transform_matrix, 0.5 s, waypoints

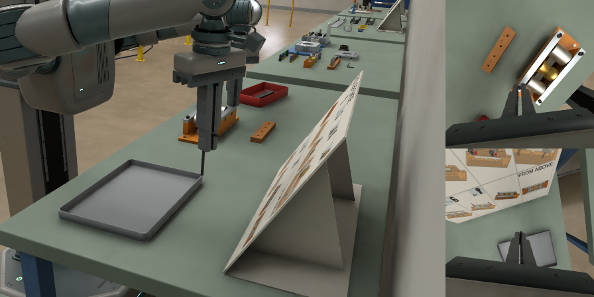R 693 -420 156, 0 0 -100, -39 -92 0, 4. L 548 109 70, 0 0 -100, -71 -71 0, 8. Base. Camera 986 -1113 467, -33 86 -39, 93 37 5
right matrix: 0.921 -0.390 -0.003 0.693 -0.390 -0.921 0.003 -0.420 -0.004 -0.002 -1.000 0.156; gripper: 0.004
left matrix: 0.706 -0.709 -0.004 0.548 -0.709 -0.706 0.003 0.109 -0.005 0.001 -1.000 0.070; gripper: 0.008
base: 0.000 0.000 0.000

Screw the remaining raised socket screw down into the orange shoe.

right matrix: 0.921 -0.390 -0.004 0.693 -0.390 -0.921 0.005 -0.420 -0.005 -0.003 -1.000 0.156; gripper: 0.000
left matrix: 0.989 -0.147 0.002 0.548 -0.147 -0.989 0.002 0.109 0.002 -0.003 -1.000 0.069; gripper: 0.023
